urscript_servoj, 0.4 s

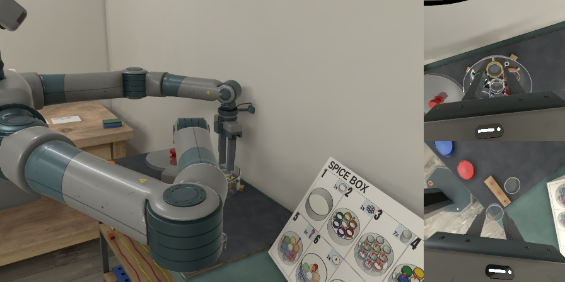R joints 88 73 -85 138 -89 92 23, 402 -351 97, 1 0 -100, 67 -75 0, 47. L joints 89 4 -90 58 -91 90 -135, 731 -14 81, 0 0 -100, -14 -99 0, 54. Torso joints 683. Base. Camera 4 -1057 646, 50 79 -35, 85 -53 2
servoj([1.5286, 1.2808, -1.4856, 2.4149, -1.5538, 1.6032, 0.4046]) # right
rq_move(162) # right
servoj([1.5583, 0.0757, -1.5622, 1.0116, -1.5907, 1.5672, -2.3501]) # left
rq_move(147) # left
set_torso([0.683])
set_base([0.000, 0.000, 0.0000])

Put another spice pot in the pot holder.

servoj([1.6240, 1.1543, -1.4875, 2.3574, -1.4668, 1.6478, 0.4554]) # right
rq_move(184) # right
servoj([1.5687, 0.2590, -1.5537, 1.4927, -1.5773, 1.5867, -2.0525]) # left
set_torso([0.681])
set_base([0.000, 0.000, 0.0001])
